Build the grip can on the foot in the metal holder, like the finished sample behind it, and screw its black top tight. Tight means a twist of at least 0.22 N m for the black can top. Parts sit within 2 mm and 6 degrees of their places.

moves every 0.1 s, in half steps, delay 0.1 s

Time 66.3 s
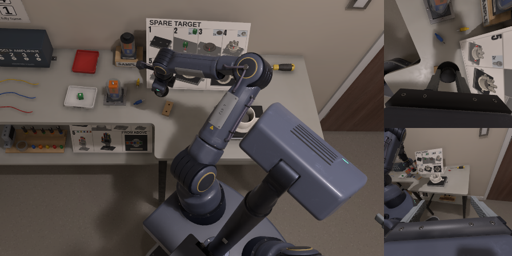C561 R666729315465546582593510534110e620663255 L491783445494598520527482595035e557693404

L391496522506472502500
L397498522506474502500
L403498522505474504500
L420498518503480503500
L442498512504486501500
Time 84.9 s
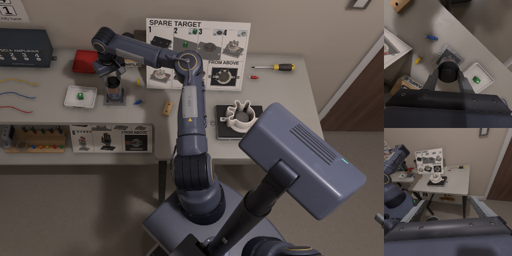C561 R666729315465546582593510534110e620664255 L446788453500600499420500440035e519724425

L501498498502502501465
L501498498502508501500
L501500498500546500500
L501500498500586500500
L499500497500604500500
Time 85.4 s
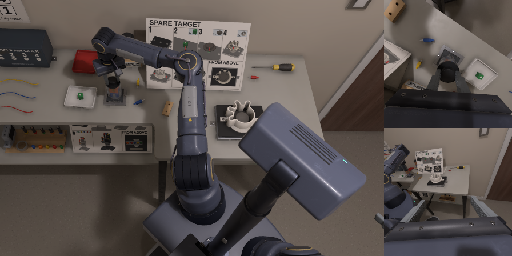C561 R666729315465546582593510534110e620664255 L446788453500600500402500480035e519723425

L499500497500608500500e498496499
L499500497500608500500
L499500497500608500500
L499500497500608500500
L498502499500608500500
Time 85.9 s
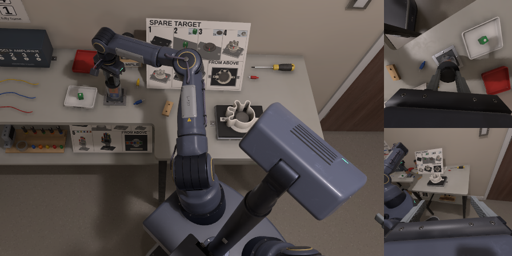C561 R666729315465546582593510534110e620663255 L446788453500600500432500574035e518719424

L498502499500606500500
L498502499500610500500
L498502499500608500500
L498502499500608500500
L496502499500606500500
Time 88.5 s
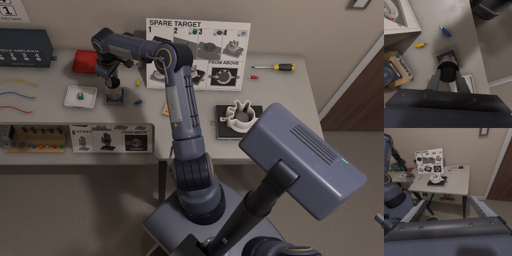C561 R666729315465546582593510534110e620663255 L446788453500600500460500408035e506699412

hold
hold
L499498497500492500500
L499498497500454500500
L498498499500414500500
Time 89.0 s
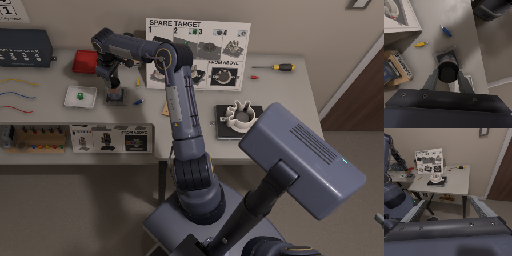C561 R666729315465546582593510534110e620663255 L446788453500600500475500403046e506700413

L500498500500396500500
L501498498500394500500
L501498498500392500500
L499498497502390501500
L501498498502392501500
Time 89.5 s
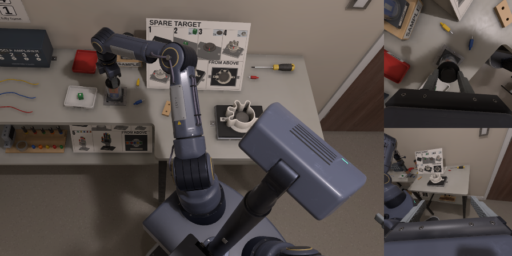C561 R666729315465546582593510534110e620663255 L446788453500600500576500435046e510704416

L501498498500390500500
L501498498500392500500
L501498498500394500500
L499498497500394500500
L498498499500394500500e512526513
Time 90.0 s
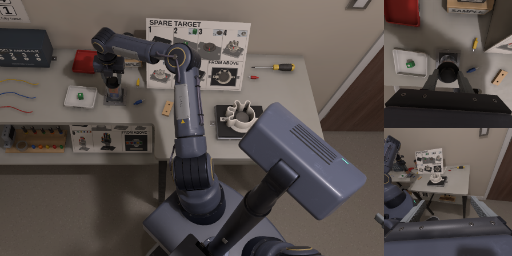C561 R666729315465546582593510534110e620663255 L446788453500600500595500532046e513709419

L500498500500390500500
L501500498500394500500
L500500496500392500500
L500498496500392500500
L499498497500392500500
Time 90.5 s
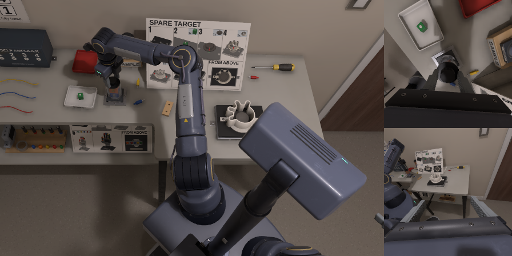C561 R666729315465546582593510534110e620663255 L446788453500600500523500597046e516714422

L499498497500394500500
L501498498500390500500
L501500498500392500500
L498498499500394500500
L499498497500392500500
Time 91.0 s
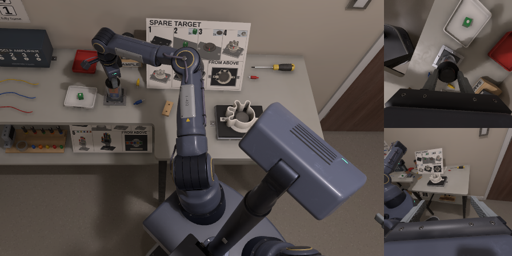C561 R666729315465546582593510534110e620663255 L446788454500600500428500569046e518718424

L499498497500394500500e506522507
L501498498500394500500
L501498498500392500500
L499498497500392500500
L499498497500392500500
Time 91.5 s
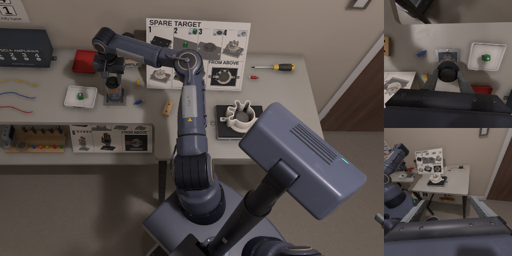C561 R666729315465546582593510534110e620663255 L446788453500600500404500474046e519723425

L499500497500400500500
L501500498501440498500
L499498497501480498500
hold
L499498497500500500460
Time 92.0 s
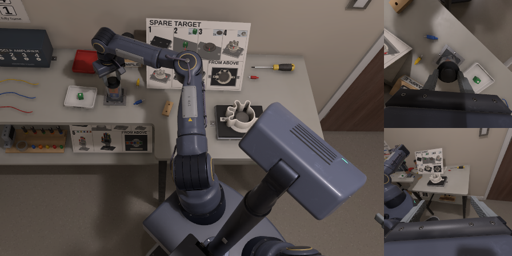C561 R666729315465546582593510534110e620663255 L446788453501600500420500440046e518724425

L501498498500500500460
L501498498502500501460
L501498498502502501461
L501498498
L501498498500500500500
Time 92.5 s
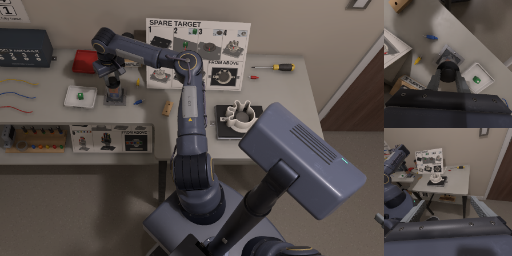C561 R666729315465546582593510534110e620663255 L446788453500600500420500440035e519724425

L501498498500506500500
L499500497500546500500
L499500497500588500500e498496499
L499500497500606500500
L499500497500608500500
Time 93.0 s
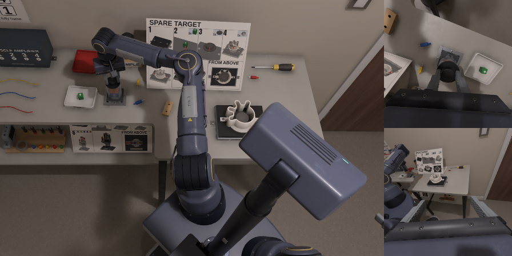C561 R666729315465546582593510534110e620663255 L446788453500600500400500490035e518723425

L499500497500608500500
L499500497500606500500
L499500497500608500500
L499500497500608500500e497492497
L499500497500608500500
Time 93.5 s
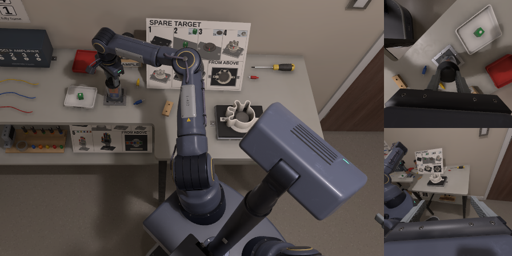C561 R666729315465546582593511534110e620664255 L446788453500600500449500586035e518719424

L498500499500606500500
L498500499500608500500
L496500499500606500500
L496500499500608500500
L498502499502610501500
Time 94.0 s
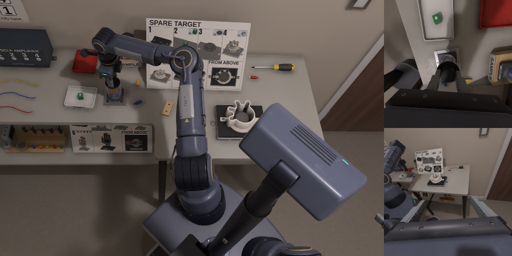C561 R666729315465546582593510534110e620664255 L447788453500600499538501593035e516714422

L498502499502608501500
L498502499500606500500e493488495
L497500501501608498500
L498502499501608498500
L500502500500606500500
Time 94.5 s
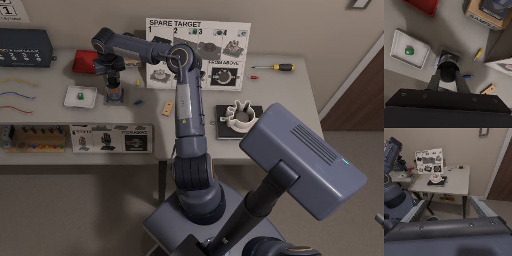C561 R666729315465546582593510534110e620663255 L446788452500600500600500505035e514709420

L500502500500606500500
L500502500501610498500
L500500500501606498500
L500500500501610498500
L500500500501610498500
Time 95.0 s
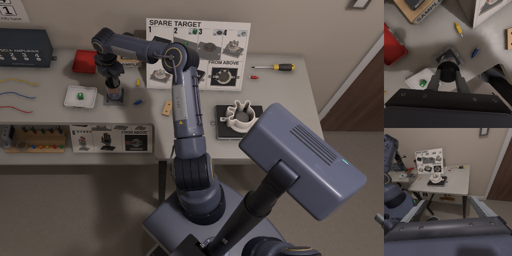C561 R666729315465546582593510534110e620664255 L446788452500600500556500417035e510704416

L500500500501610498500
L501500498501608498500e488488491
L501500498501608498500
L501500498500598500500
L501500498500560500500
